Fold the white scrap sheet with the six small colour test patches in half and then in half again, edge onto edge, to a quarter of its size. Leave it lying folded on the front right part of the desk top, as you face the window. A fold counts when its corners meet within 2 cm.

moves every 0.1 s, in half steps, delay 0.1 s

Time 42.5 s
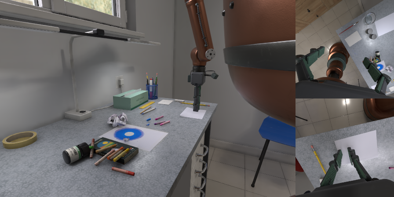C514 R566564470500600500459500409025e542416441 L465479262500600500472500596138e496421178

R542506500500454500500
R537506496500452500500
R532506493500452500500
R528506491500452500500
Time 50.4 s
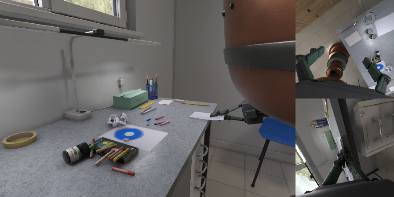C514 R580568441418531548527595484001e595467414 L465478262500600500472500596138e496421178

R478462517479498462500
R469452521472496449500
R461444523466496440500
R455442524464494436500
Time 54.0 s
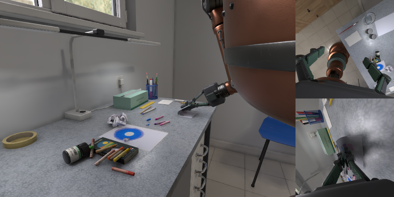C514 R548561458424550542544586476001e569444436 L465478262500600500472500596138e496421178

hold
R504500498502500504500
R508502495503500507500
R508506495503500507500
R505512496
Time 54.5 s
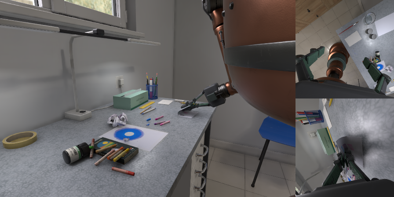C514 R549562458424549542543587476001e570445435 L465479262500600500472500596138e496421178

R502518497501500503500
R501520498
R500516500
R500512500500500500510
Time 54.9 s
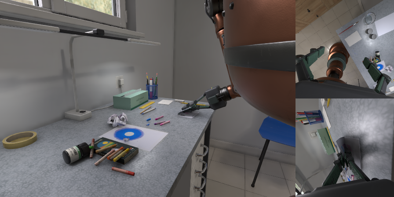C514 R550564458422547542541588477001e572448434 L465478262500600500472500596138e496421178

R500502500499500497507
R497496501499500497521
R493488503499500495500
R492482505497500493531
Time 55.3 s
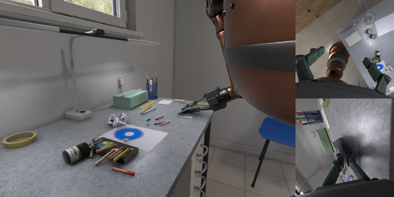C514 R550565458423548542542588477007e572449434 L465478262500600500472500596138e496421178

R491480504495500492500
R489480507495500492534
R488482509494500490500
R485482510493500489532
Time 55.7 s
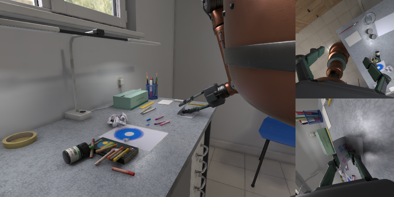C514 R548562458425551541545586475036e569443436 L465478262500600500472500596138e496421178

R482484510492500486500
R481484512491500483529
R478486513490500482500
R475486515490500482526
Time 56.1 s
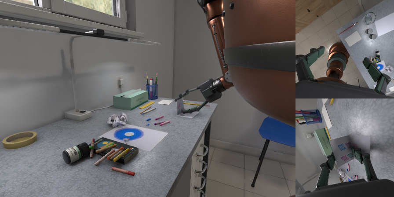C514 R545559460429558539551581472072e563436439 L465478262500600500472500596138e496421178

R472490516490500482500
R469494517489500479521
R466500517486500473500
R463506520483498466520
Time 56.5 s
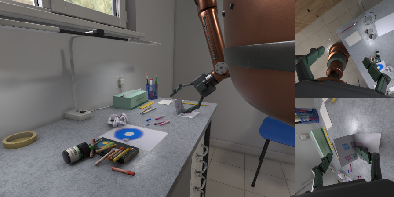C514 R542557462434566536558575468101e554428441 L465478262500600500472500596138e496421178

R463514520480498460500
R464518521478500459511
R468522518476500458500
R472524516476500458505
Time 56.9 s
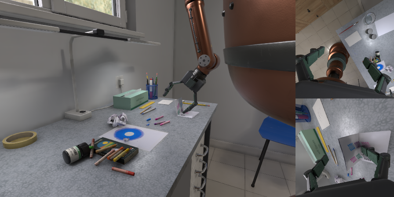C514 R535559465450582527572557461128e542419441 L465478262500600500472500596138e496421178

R476528513477500456500
R481528512478500459500
R485524510483500466500
R491518507487500476500
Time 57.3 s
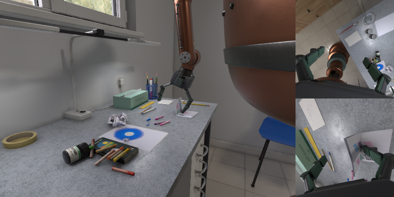C514 R531564468471595515583533454134e534415440 L465478262500600500472500596138e496421178

R496512502
R497506501497500493500
hold
hold
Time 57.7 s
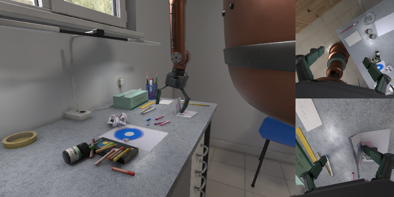C514 R530566468482598509586520453134e533415440 L465478262500600500472500596138e496421178

R500502500
hold
R500496500
R500484500
R503474499502502501503
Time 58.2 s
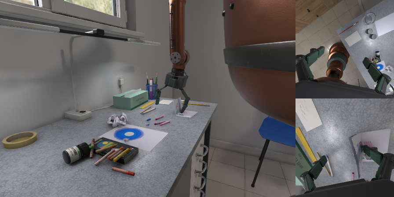C514 R530566468483598509586520453134e532415440 L465478262500600500472500596138e496421178

R507468497501504498500
R521474489498508496500
R541488478493512491500
R554502472492514490500
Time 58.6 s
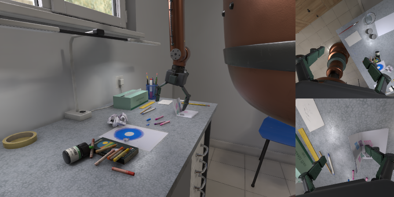C514 R531562468483598510585519451138e531411439 L465478262500600500472500596138e496421178

R555516470494514490500
R544524477495512492500
R528530484
R514530492
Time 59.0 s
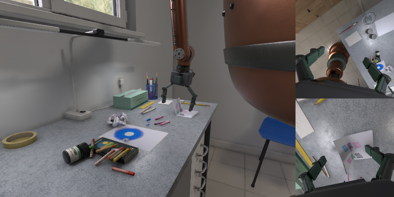C514 R539563464489599507582513444138e531411439 L465478262500600500472500596138e496421178

R508524495
R504516498
hold
hold
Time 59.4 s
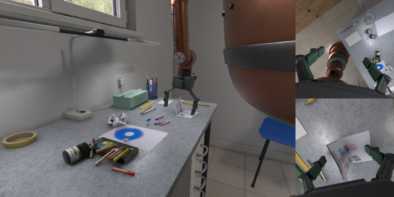C514 R541567463490599507581512443138e533415440 L465478262500600500472500596138e496421178

hold
hold
R502496497502500501485
R509492493503500502472
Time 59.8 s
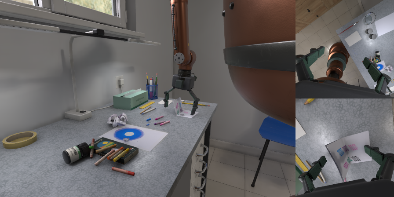C514 R541568463491599506581511443138e533415440 L465478262500600500472500596138e496421178

R514488488502500504500
R517486487502500504461
R519486488502500504500
R516488489503500507462
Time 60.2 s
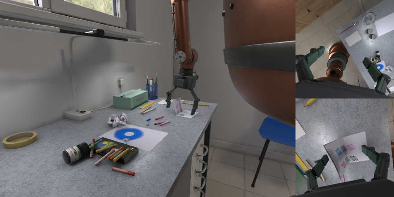C514 R543566461490599507581512443121e532414440 L465479262500600500472500596138e496421178

R519490488505500508500
R517492487506500510467
R520494486507500511500
R518494485507500511490
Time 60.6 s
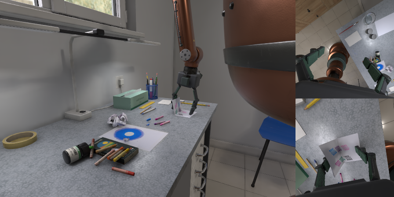C514 R546564459487599509581516443084e533412440 L465479262500600500472500596138e496421178

R518496485509500512490
R521496485509500512490
R524498484510500515490
R524498484510500515490
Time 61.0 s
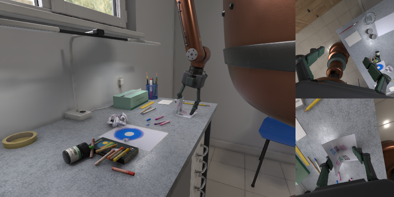C514 R549563457481597513580523444070e534413440 L465479262500600500472500596138e496421178

R517500487509500512500
R512500491505500508490
R506500494498500496490
R505498496490500485490
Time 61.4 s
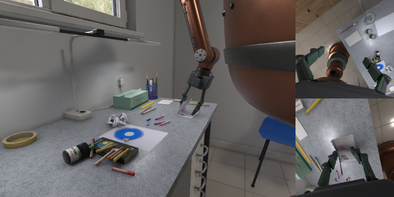C514 R552563455475595518578531445060e537416441 L465478262500600500472500596138e496421178

R502498497484500476500
R504500498481500473506
R507502497480500472500
R507506497480500472513
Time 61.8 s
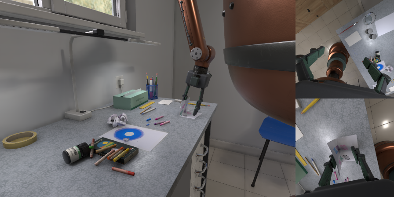C514 R553563454484598511580519444052e534413440 L465478262500600500472500596138e496421178

R507508497480500472500
R505512496480500474503
R504512498486500480500
R504510498492500486500
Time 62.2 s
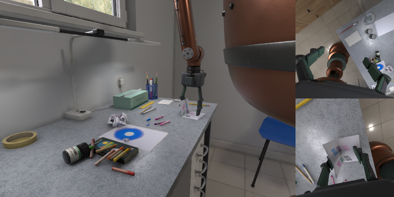C514 R554564453500600500582500442066e533412440 L465478262500600500472500596138e496421178

hold
hold
hold
hold
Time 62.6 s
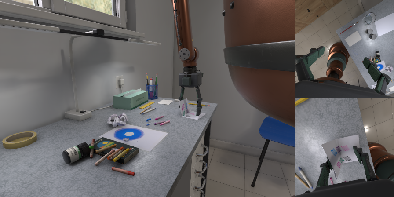C514 R553564453505600497582494443067e532412439 L465479262500600500472500596138e496421178

hold
R504506498502506504500
R502506497507510511497
R502502497511514516496
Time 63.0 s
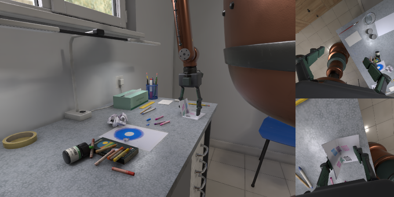C514 R553564453504600497582495442066e532412439 L465479262500600500472500596138e496421178

R503500495514514520490
R504496493517510522500
R509496489520504526490
R513496487521502527500
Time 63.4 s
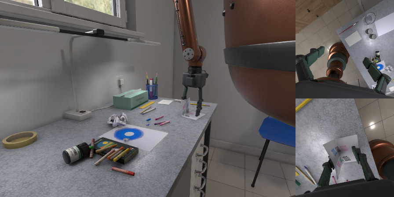C514 R554564453495600504577506437056e532412440 L465478262500600500472500596138e496421178

R514496485521500527490
R515498486519500523490
R514500488517500519490
R511500490511500513500
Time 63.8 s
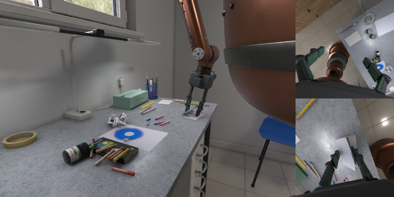C514 R556563451482597515575523438040e535415440 L465478262500600500472500596138e496421178

R509502493507500509500
hold
hold
hold
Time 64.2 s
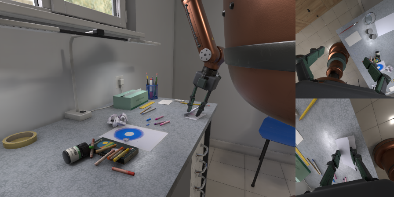C514 R558563449477595519574530439036e538417441 L465478262500600500472500596138e496421178

hold
R499498502492500490503
R496494502483500478504
R495492504476500470500
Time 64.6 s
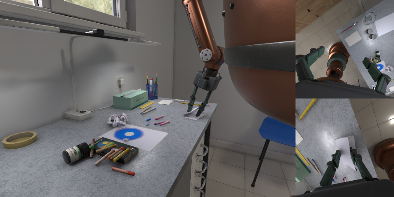C514 R558563449477596518574529439037e538417441 L465478262500600500472500596138e496421178

R496492502474500466508
R499494502473500467500
R501496498474500470513
R508498495477500472500
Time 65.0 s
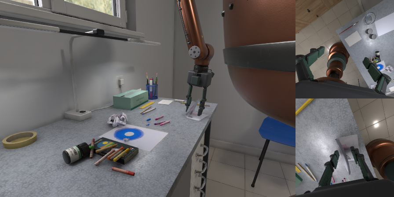C514 R557562450494600505577507436049e532411439 L465479262500600500472500596138e496421178

R509500493480500474515
R511506490485500479500
R510512492489500484509e540504507
R510514492492500490500e543510507
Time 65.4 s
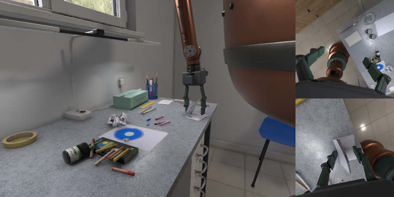C514 R558562449509599492576488437067e533410439 L465478262500600500472500596138e496421178

R507512497e543506507
Re526504504
R505508496498500499500
hold
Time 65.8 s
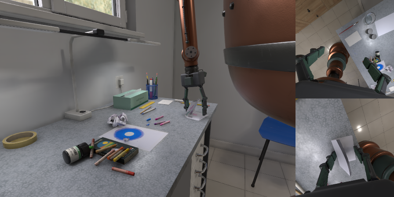C514 R559563448513599490576483437070e538410440 L465478262500600500472500596138e496421178

hold
hold
hold
R503506490499502502500e487506499
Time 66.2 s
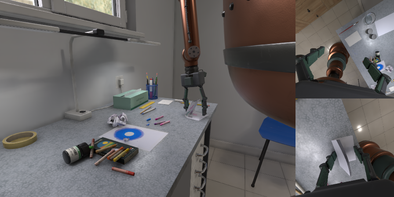C514 R559563449512599490576484437070e539410440 L465479262500600500472500596138e496421178

R502500497504504505500e461504495
R499496502508506510500
R494492506512508512500
R492490509517510515500
